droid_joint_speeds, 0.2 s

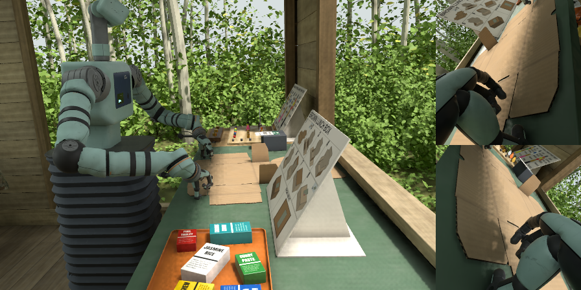R joints 9 56 -21 99 110 -55 -43, 413 -272 5, 12 22 -97, 48 84 25, 26, tips 13 13 91, 13 66 91, 5 36 62. L joints 12 49 -37 117 61 -46 5, 382 140 7, 15 -18 -97, -60 77 -23, 27, tips 13 -12 90, 13 -66 91, 5 -36 62. Torso joints 312. Base. Camera 556 -1359 434, -8 97 -24, 100 7 -6

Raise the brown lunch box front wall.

[0.01, -0.05, -0.03, -0.03, -0.05, 0.02, -0.01, 0.68, 0.000, 0.000, 0.000, 0.000, 0.000, 0.000, 0.000, 0.000, 0.000, 0.02, -0.08, -0.04, -0.06, -0.06, -0.01, 0.00, 0.67, 0.000, 0.000, 0.000, 0.000, 0.000, 0.000, 0.000, 0.000, 0.000, 0.000, 0.000, 0.000, 0.00]
